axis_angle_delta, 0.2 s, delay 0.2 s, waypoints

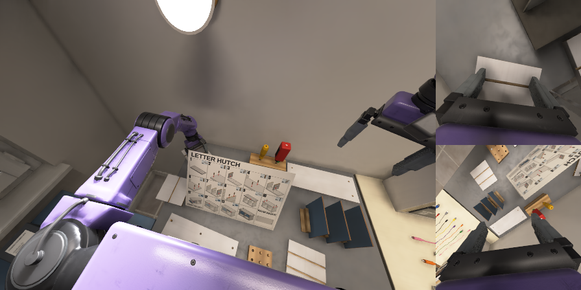R 378 -261 488, 0 0 -100, 50 87 0, 94. L 563 245 30, -22 -26 -94, -77 64 1, 94. Base. Head 14 52. Camera 121 17 749, 60 15 -79, 24 -97 0

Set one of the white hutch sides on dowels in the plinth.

right position: 0.1 0.0 0.0; rotation: -0.01 -0.10 0.99 0.5
left position: -0.5 0.5 -0.4; rotation: -0.02 -0.01 1.00 11.9; gripper: 9.4
base: 0.0 0.0 0.0
